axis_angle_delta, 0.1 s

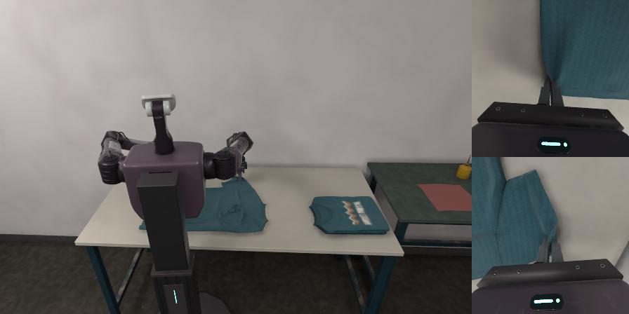R 634 -310 21, 1 0 -100, 100 7 1, 5. L 562 177 19, -2 1 -100, -99 11 2, 2. Base. Camera -998 -251 1123, 87 -2 -50, -4 -100 -3

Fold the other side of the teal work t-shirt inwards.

right position: -0.2 0.0 0.5; rotation: 0.04 -1.00 0.04 1.3; gripper: 0.7
left position: -0.1 0.0 0.4; rotation: -0.26 -0.96 -0.01 0.7; gripper: 0.0
base: 0.0 0.0 0.0
